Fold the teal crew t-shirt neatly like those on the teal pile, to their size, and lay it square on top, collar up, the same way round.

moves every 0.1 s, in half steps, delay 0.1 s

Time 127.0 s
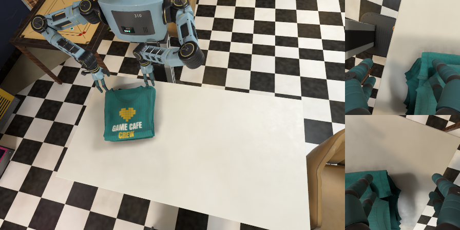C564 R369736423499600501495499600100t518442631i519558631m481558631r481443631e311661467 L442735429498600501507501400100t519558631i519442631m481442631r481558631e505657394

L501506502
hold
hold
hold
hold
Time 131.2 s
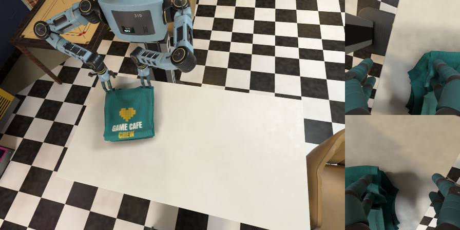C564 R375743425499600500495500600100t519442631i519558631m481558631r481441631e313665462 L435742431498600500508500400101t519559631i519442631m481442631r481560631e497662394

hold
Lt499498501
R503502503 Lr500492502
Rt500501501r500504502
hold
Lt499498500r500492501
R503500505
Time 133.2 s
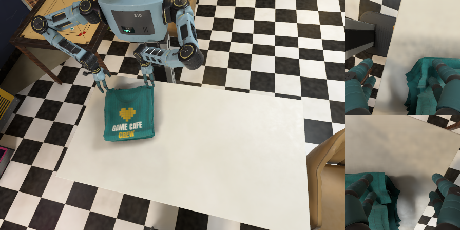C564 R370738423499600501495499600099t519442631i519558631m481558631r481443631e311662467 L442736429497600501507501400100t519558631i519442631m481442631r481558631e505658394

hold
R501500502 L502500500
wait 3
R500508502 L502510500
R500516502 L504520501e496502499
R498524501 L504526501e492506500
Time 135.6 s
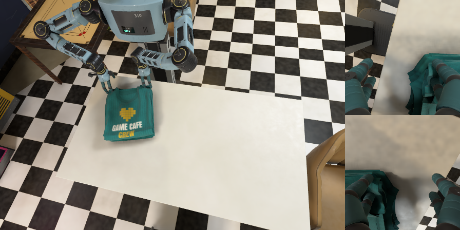C564 R375743425499600500495500600099t519442631i519558631m481558631r481439630e313666461 L435742431498600500508500400100t519558631i519442631m481442631r481560631e497662394

R509500504r500505501
hold
Rr500505502 Lr500493502
Rr500505502
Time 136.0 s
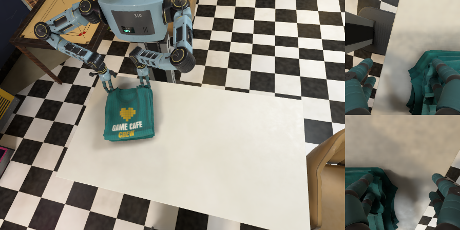C564 R376743426499600500495500600099t519442631i519558631m481558631r481441631e313666461 L434742431498600500508500400100t519558631i519442631m481442631r481559631e496662394

Rr500505502
hold
Rr500505501 Lr500493501
R497500503r500506501 L505502503
R493500503 L512502503
R489500502 L516502504
R489500502 L517502506
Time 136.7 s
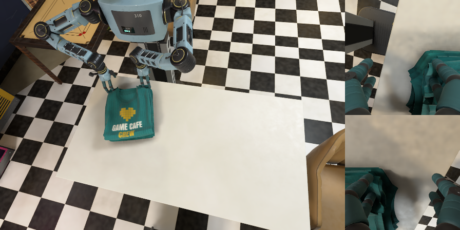C564 R376743426500600500495500600099t519442631i519558631m481558631r481443631e313666462 L435742431497600500508500400100t519558631i519442631m481442631r481557631e497662394

R489496502 L513498505
R493492503 L509492506
R497482503r500503501 L505482503
R499472504 L503472505r500496501
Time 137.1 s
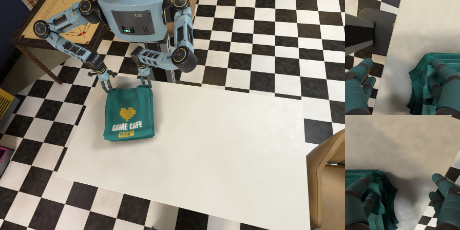C564 R374742426499600501495499600099t519442631i519558631m481558631r481445632e312665463 L436741431497600501507501400100t519558631i519442631m481442631r481555632e498662394

R501462502r500499500 L503460503r500498501
R500454498r500497499 L506452501r500503500
R493440484r500496499 L516440485r500505499
R483428465 L528428468e551448502
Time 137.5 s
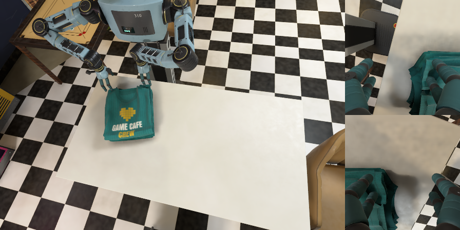C564 R374736425499600501495499600099t519442631i519558631m481558631r481444631e312663464 L437734431497600501508501400100t519558631i519442631m481442631r481555632e500658394

R473416447 L538416451
R468410435 L544410444
R468412435 L544412443r500501500
R472418442 L541420446
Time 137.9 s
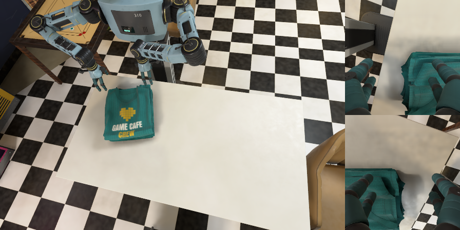C564 R369723417499600501495499600099t519442631i519558631m481558631r481442631e311658464 L443721423497600501507501400100t519558631i519442631m481442631r481557631e512649396

R478434454 L533438456
R483452465 L524456469
R488472479 L514474483
hold
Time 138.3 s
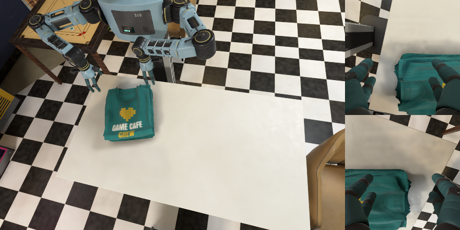C564 R366714410499600501495499600099t519442631i519558631m481558631r481442631e312656463 L447713417497600501507501400100t519558631i519442631m481442631r481558631e520645398

hold
hold
hold
R492488498t500495500i500505500m500505500r500495500 L515490499t500506500i500494500m500494500r500506500
R481476494t500492500i500508500m500508500r500492500 L528478494t500508500i500492500m500492500r500508500
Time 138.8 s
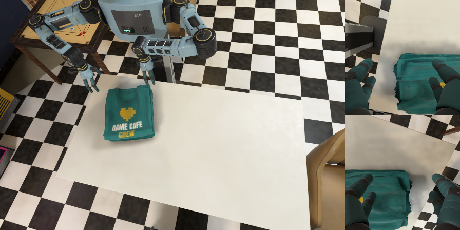C564 R366714410499600501495499600100t519442631i519558631m481558631r481442631e312656463 L447713417498600501507501400101t519558631i519442631m481442631r481558631e520644399

R466458488 L549460493
R452444485 L564446490
R444432483 L575436489
R443428481 L579430488
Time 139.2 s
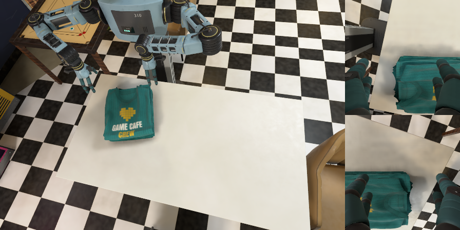C564 R360708407499600501494499600111t519434631i519566631m481566631r481434631e311654466 L454707415497600501507501400112t519566631i519434631m481434631r481566631e531642404

R445430481 L575430489
R450438484 L568436491
R458450486 L553450492
R469462491 L540462495
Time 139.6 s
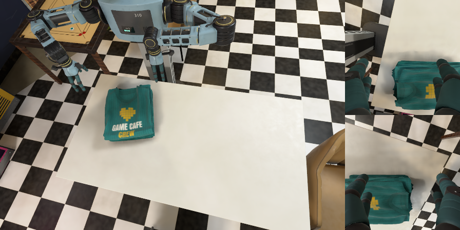C564 R352697404500600501495499600111t519434631i519566631m481566631r481434631e311652468 L465696413497600501507501400112t519566631i519434631m481434631r481566631e543640414

R481476495
L513488499
hold
hold
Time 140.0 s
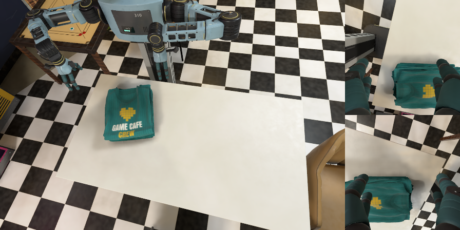C564 R349694403499600501495499600111t519434631i519566631m481566631r481434631e311652468 L469693413497600501507501400112t519566631i519434631m481434631r481566631e545640416

hold
hold
hold
hold
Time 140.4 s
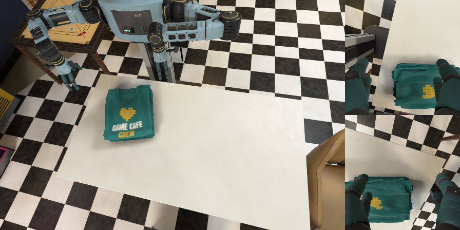C564 R349694403499600501495499600111t519434631i519566631m481566631r481434631e311652468 L469693413498600501507501400112t519566631i519434631m481434631r481566631e545640416

hold
hold
hold
hold
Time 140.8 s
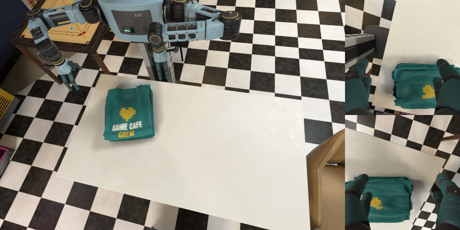C564 R349694403499600501495499600111t519434631i519566631m481566631r481434631e311652468 L469693413498600501507501400112t519566631i519434631m481434631r481566631e545640416

done
